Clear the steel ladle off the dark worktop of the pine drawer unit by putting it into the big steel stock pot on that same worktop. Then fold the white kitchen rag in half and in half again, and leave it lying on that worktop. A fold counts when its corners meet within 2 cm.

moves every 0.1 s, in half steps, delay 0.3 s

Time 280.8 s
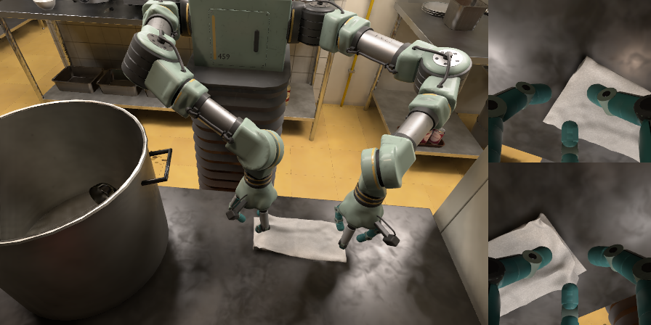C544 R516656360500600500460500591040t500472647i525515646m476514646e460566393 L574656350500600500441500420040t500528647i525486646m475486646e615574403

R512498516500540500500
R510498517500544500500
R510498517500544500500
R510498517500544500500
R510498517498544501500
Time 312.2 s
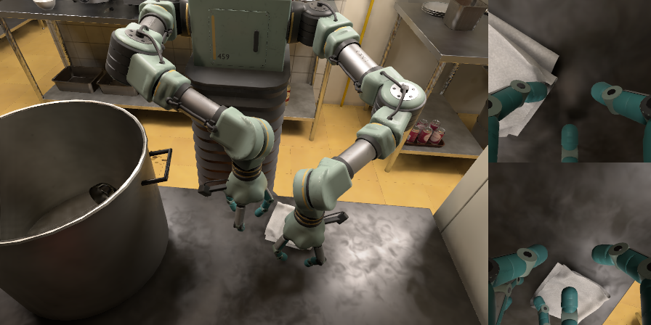C544 R510645356500600500524500597050t500467647i528517646m471516646e453564392 L543663342500600500571500430049t500532646i528483646m471484646e592587391

L512506499
L509508499
L507508500
L506508501
L504504502
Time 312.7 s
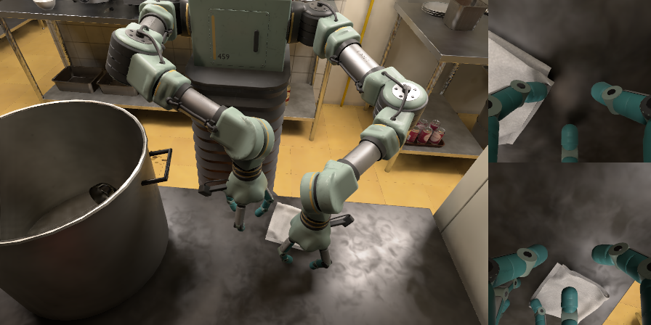C544 R510645356500600500524500597050t500467647i528517646m471516646e453564392 L546665341500600500571500430049t500532646i528483646m471484646e593588391

hold
Li501501501
hold
Li502502501
L500498503
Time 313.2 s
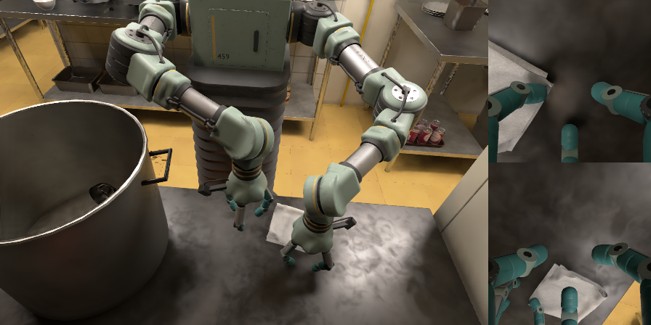C544 R510645356500600500524500597050t500467647i528517646m471516646e453564392 L547666340500600500571500430049t500532646i527483646m471484646e593588391

L500482503i502502501
L502460503
L506438505
L511426509
L525430514i499499500
L536440516
L537456518
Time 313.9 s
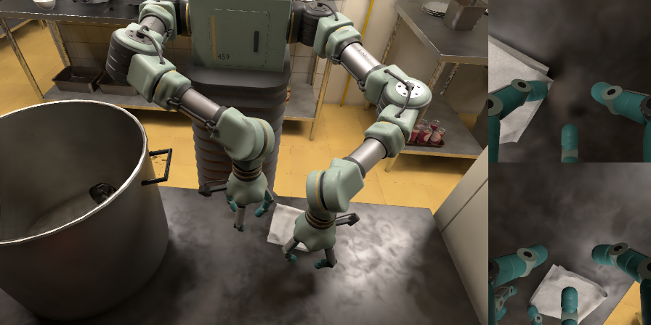C544 R510645356500600500524500597050t500467647i528517646m471516646e453564392 L548661340500600500571500430049t500532646i529484647m471484646e595585392

L531468515
L517480510
hold
hold
hold
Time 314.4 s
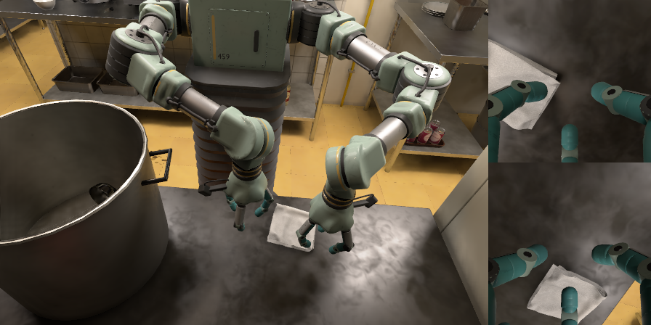C544 R510645356500600500524500597050t500467647i528517646m471516646e453564392 L555649343500600500571500430049t500532646i528483647m471484646e602578395

hold
hold
Re518484502
Re528468505
Re535458507
